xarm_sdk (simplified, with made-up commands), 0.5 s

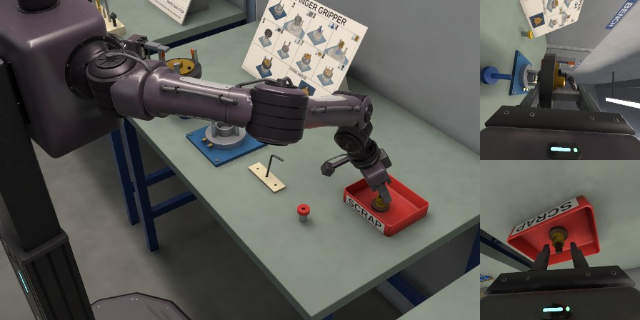R 552 -498 54, 37 -21 -91, 49 87 0, 40. L 451 202 174, 35 -94 0, 1 0 100, 68. Base. Camera -332 -1035 963, 50 60 -63, 74 -67 -4
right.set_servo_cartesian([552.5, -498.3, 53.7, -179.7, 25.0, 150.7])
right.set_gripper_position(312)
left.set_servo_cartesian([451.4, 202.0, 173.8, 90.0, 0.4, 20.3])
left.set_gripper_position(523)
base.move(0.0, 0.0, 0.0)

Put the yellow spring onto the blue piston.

right.set_servo_cartesian([551.2, -501.6, 34.3, -179.8, 25.1, 150.7])
left.set_servo_cartesian([451.0, 201.6, 177.0, 88.7, 0.3, 20.3])
left.set_gripper_position(215)
base.move(0.0, 0.1, 0.0)
